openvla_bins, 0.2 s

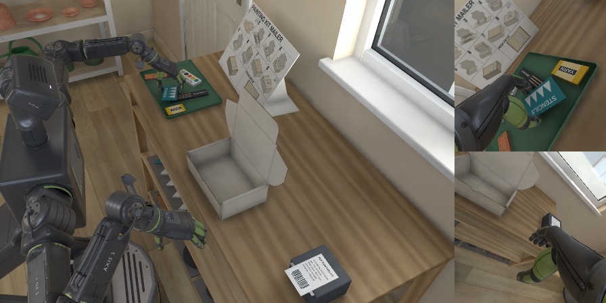R -120 221 1032, -2 71 71, 94 -23 25, 78, tips 15 1 124, 21 93 126, 4 93 126, -12 94 122, -27 93 108. L -227 -254 1677, 1 70 71, -100 0 1, 54, tips 15 -12 124, 24 -81 125, 6 -81 125, -10 -41 56, -22 -41 51. Base. Camera 1843, 2 -70 -71

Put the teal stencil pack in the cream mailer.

128 128 128 128 128 128 206 128 128 128 128 128 128 128 128 128 128 128 128 128 128 128 128 122 123 128 128 128 104 128 128 128 128 128 128 128 128 128 127 127 128 128 127 127 128 128 128
